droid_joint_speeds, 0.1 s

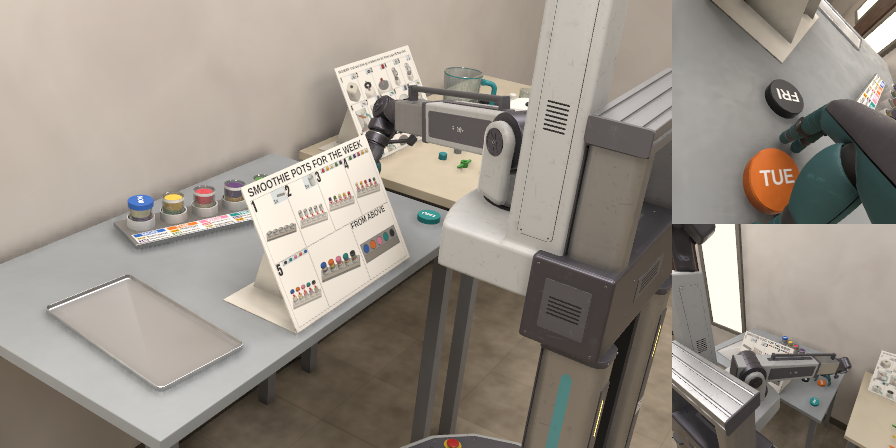R joints 30 77 134 32 -96 -122, 552 -186 18, 0 0 -100, 0 100 0, 80, tips 15 0 122, 24 95 122, 6 95 123, -9 31 78, -18 32 70. Torso joints 711. Base. Camera -546 1528 914, 51 -74 -44, -80 -59 6

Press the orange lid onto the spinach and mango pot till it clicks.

[0.01, -0.02, 0.002, 0.00, 0.01, -0.02, 0.14, 0.000, 0.000, 0.000, 0.000, 0.000, 0.000, 0.000, 0.000, 0.000, 0.000, 0.000, 0.000, 0.000, 0.000, 0.000, 0.000, 0.000, 0.000, 0.00]
